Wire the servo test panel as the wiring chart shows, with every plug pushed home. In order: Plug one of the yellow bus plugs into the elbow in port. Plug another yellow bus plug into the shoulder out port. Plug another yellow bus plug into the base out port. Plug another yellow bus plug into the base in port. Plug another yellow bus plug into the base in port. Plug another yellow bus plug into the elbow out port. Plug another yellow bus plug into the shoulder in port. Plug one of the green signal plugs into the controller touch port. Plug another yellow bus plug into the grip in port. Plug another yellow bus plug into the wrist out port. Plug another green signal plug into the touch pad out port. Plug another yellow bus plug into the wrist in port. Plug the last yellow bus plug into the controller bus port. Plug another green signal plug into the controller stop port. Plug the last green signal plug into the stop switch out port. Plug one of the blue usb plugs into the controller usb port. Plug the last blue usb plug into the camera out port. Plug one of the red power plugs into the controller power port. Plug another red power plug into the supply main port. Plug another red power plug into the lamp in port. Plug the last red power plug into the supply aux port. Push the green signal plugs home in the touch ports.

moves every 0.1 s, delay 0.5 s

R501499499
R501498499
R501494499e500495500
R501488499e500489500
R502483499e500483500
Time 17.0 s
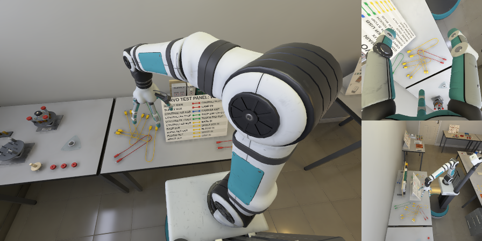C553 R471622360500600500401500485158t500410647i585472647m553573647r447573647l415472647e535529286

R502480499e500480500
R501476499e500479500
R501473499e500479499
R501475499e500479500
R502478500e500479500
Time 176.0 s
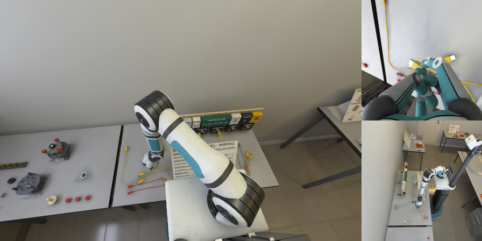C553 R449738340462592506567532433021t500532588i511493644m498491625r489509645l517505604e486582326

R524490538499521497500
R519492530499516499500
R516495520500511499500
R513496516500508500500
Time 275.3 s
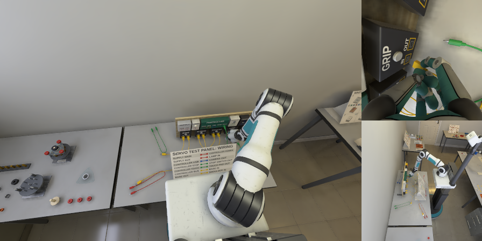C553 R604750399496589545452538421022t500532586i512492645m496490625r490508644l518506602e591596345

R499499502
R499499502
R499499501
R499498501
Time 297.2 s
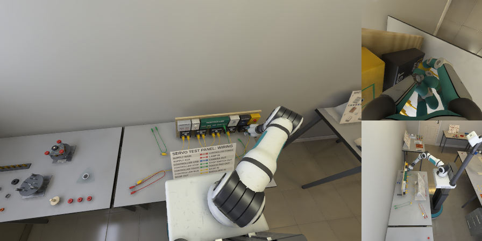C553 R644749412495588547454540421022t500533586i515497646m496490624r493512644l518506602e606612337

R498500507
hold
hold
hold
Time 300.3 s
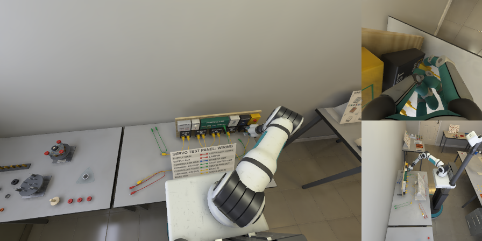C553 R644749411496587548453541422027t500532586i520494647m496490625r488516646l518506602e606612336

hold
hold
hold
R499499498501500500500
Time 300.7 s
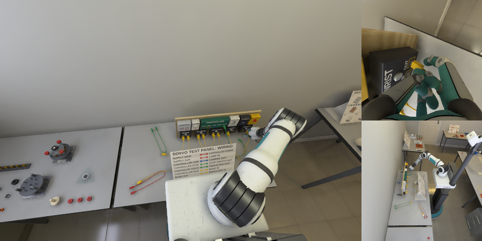C553 R645751407495586551450542424027t500533586i519494647m496490624r488516646l518506602e608612334

hold
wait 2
Ri487504496r508490497
Ri484505493r510487494
Ri484505492r510487493
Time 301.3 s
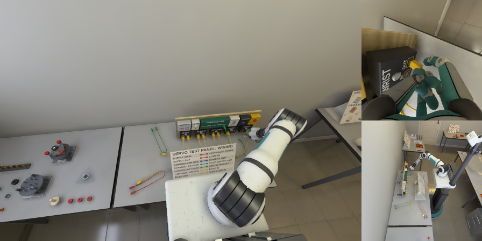C553 R645751406494586551449542424027t500532586i519494647m496490625r488516646l518506602e608613334

Ri484505490r510486491
R500498500i483505489r510485489
Ri483506488r511485488
hold
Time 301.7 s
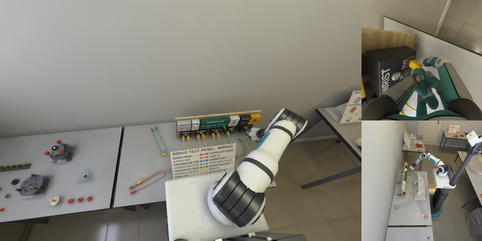C553 R645751406494586551449542425024t500533586i514495645m496490624r491513645l518506602e608613334

Rr511487488
hold
hold
R499494504
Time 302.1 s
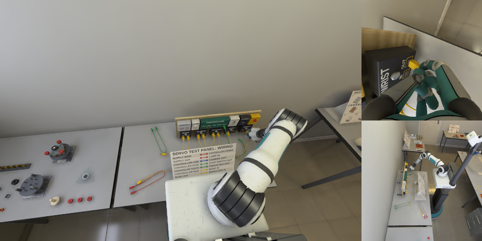C553 R645751406494586551449542424019t500532586i508496643m496490624r494507643l518506602e608613334

R498491506
R498492507
R498494508
R498495509
R499496510r508484488
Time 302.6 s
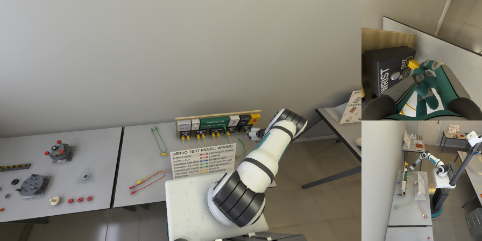C553 R645752406494586551449542424019t500533586i507496643m496490624r494506643l518506602e608613334

R499496510i482502488
R498496511
R498497511
R499497510
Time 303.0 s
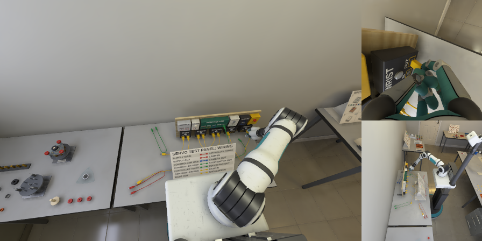C553 R644750408494586551449541424020t500532586i510500643m496490624r497509643l518506602e608612335

hold
hold
hold
hold
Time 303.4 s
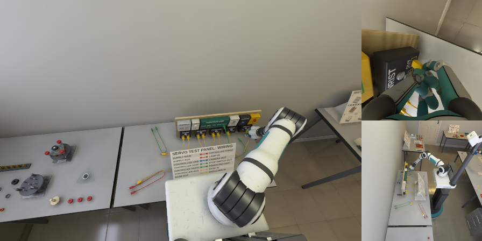C553 R644749409494586551449541424021t500533586i511501644m496490624r498511644l518506602e607612335

hold
R499496505
R499497502
R500497501
R500497500
hold
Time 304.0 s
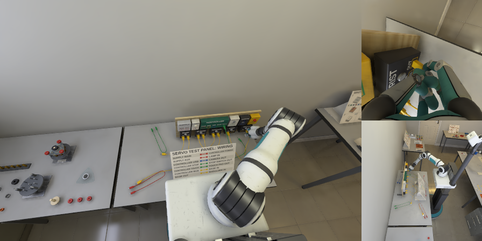C553 R644750409494586550449541424021t500532586i512502644m496490624r498512644l518506602e607612336

hold
R499496502
hold
hold
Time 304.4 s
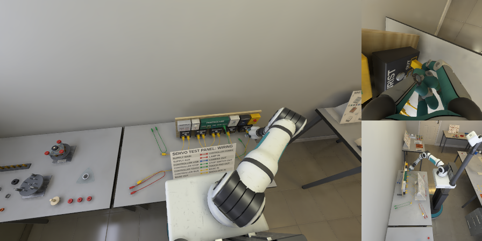C553 R644750408494586551449541424020t500533586i510500643m496490624r497510643l518506602e607612335

Ri510497500r494508500
hold
Ri510497500r494508500
Ri510496499r494508499
Ri505497501r495505501
Ri501498503r498501503
Ri497499503r500498503
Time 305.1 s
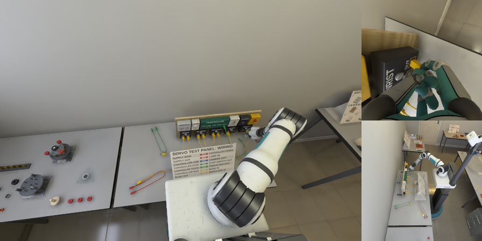C553 R644750408494586551449541424020t500532586i510499643m496490624r496509643l518506602e608612334

Ri497500502r501497502
Ri498500501r501498501
Rr500499501
hold
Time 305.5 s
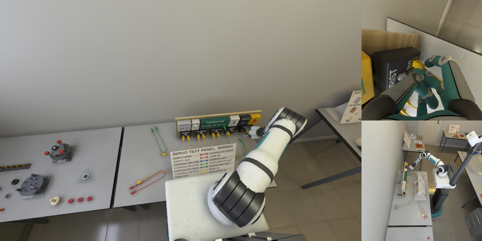C553 R644750408494586551449542425028t500533587i522495642m496490624r489519642l518506601e608612334

hold
R500488497
R499478492500499500500
R494473482499494501500
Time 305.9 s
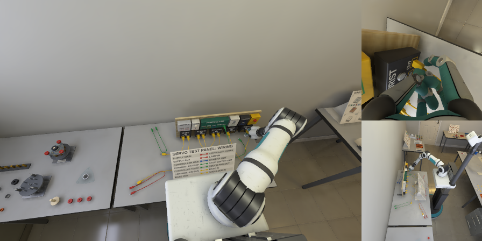C553 R644750408494586551449542425027t500533586i520494646m496490624r488517646l518506602e608612334

R487477472499489502500
R483497467499484502500
R480518469498480501500
R484525480499481499500
R491520492500484498500
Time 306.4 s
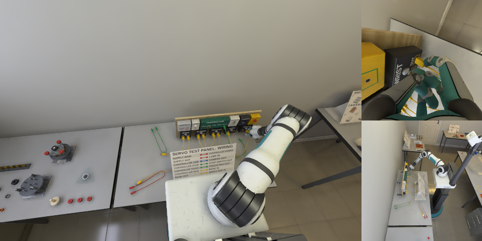C553 R644744406493586551451542424027t500533587i520494646m496490624r488517646l518506601e608607333

R496511497500491499500
hold
R499499499
hold
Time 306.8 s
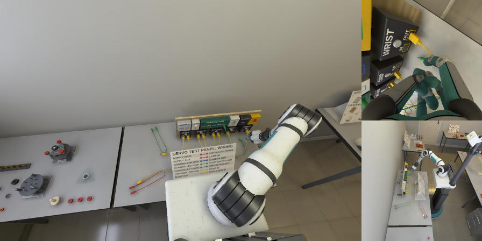C553 R637745394480587546471539413027t500532586i519494646m496490624r488517646l518506602e611602330

hold
hold
hold
R498501500501505502500
R497504502501510505500
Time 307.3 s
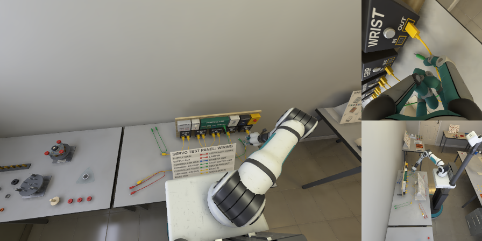C553 R635750392476587543481540410027t500533587i519494646m496490624r488517646l518506601e612607330

R494513506500509506500
R492519509500503504500
R492519507501493498500
R496514504501486493500
R498512502501488494500
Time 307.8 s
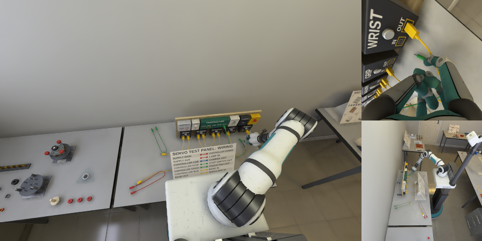C553 R635750393476586545476540412027t500533586i519494646m496490624r488517646l518506602e612608330

R499511501501494497500
R499507499500498499500
hold
hold
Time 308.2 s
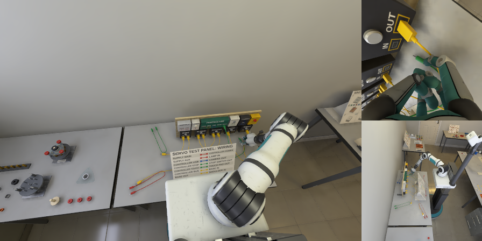C553 R632758396474585545477540411027t500533587i519493646m496490624r488517646l518506601e611616331

hold
hold
R498500499
hold
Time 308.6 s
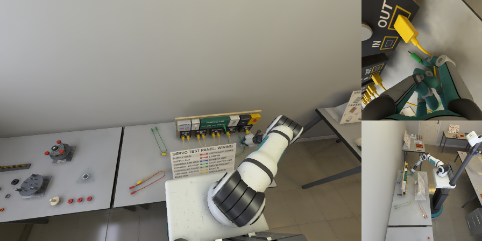C553 R632762397474586543487541410027t500532586i519493646m496490624r488517646l518506602e610621332

hold
hold
hold
hold
Rr500500501
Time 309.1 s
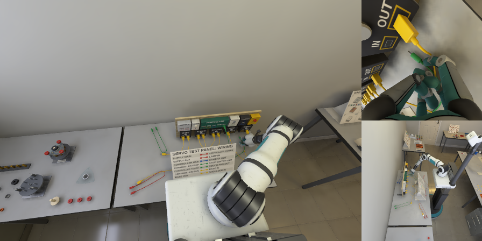C553 R632762397474586543486541410027t500533587i519493646m496490624r488517646l518506601e610621332

hold
hold
hold
Rr500501500
Rr500502500
hold
Rr499503500
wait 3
Rr500500501
Rr501499502
hold
Rr501499501
hold
Rr501501500
Rr501502499
Rr500503498
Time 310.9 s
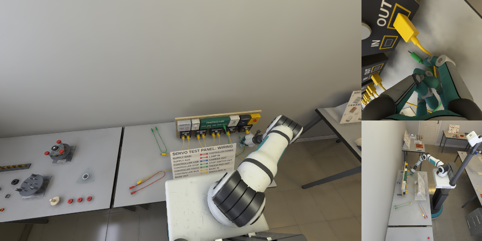C553 R632762397474586543486541410027t500533587i519493646m496490624r488517647l518506601e610621332

Rr500505498
Ri492503500r504496500
Rr504493500
Ri493503500r504490500
Rr504490499
Rr502496500
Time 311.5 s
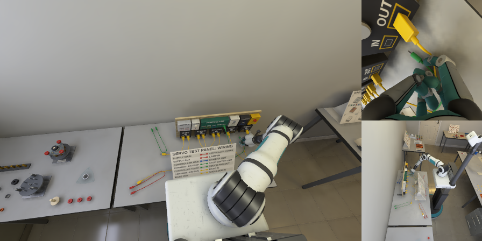C553 R632762397474586543486541410026t500533586i519493646m496490624r489516646l518506602e610621332

Rr500500501
Rr499503501
hold
hold
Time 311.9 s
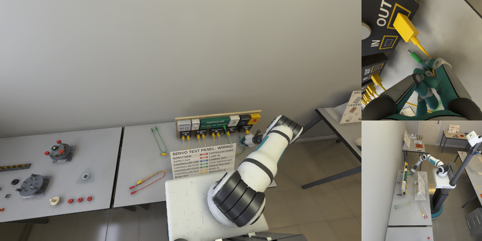C553 R632762397474586543486541410023t500532587i513495647m496490624r492512646l518506601e610621332

hold
R500499499499501500500
hold
hold
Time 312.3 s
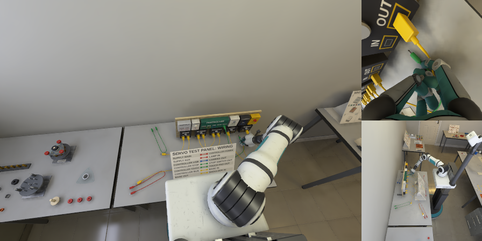C553 R632762397474586543486541410021t500533586i511496646m496490624r493509647l518506602e610621332

hold
hold
R499500499
hold
R499499499
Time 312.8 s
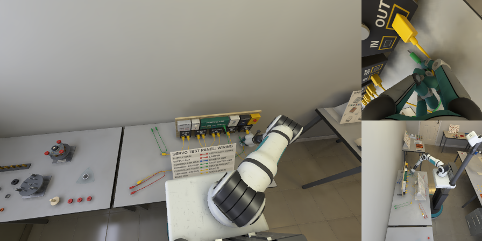C553 R632762397474587542486540409021t500532587i511496646m496490624r493510647l518506601e610621332

hold
hold
hold
Ri483506488r510486488
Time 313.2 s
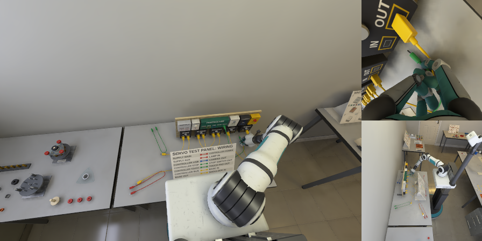C553 R632763397474587542486540409021t500533586i511496646m496490624r493510647l518506602e610621332

hold
Ri485506488r509487488
hold
hold
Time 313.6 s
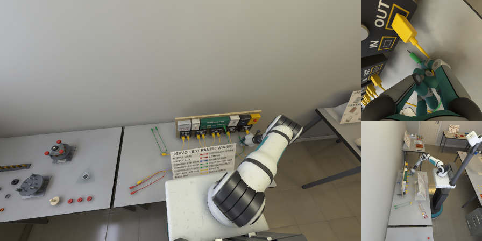C553 R632763397474587542486540409021t500533587i511496646m496490624r493510647l518506601e610621332

Ri490506492
hold
hold
hold
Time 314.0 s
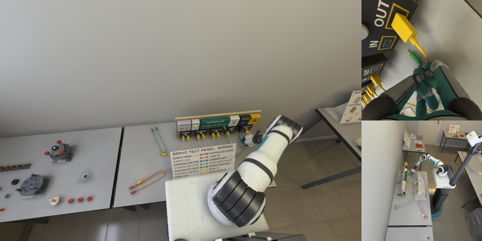C553 R632763397474587542486540409017t500532586i503496641m496490624r495503642l518506602e610621332

R499494499501504499500
R499489500501509499500
R499486504501515500500
R498486508501520501500
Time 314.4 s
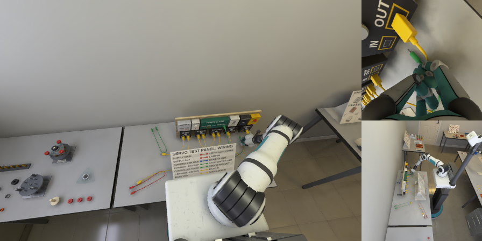C553 R632763397474587542486540409017t500533587i503496641m496490624r495502641l518506601e610621332

R499488508500518500500
R499492506500513500500
R499496503500507500500
hold
